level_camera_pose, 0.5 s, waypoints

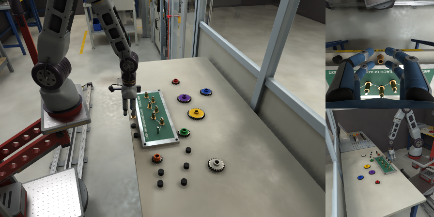R -167 648 843, -10 99 -2, -21 0 98, 24, tips 19 -20 147, 18 20 147, -18 21 147, -18 -21 147. Base. Camera 1548, 0 60 80, 100 0 0
R458662461490599498479500598024t500500500i500500500m500500500r500500500 B500500500

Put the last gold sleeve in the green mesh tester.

R458668461490599498479500598025m500501500
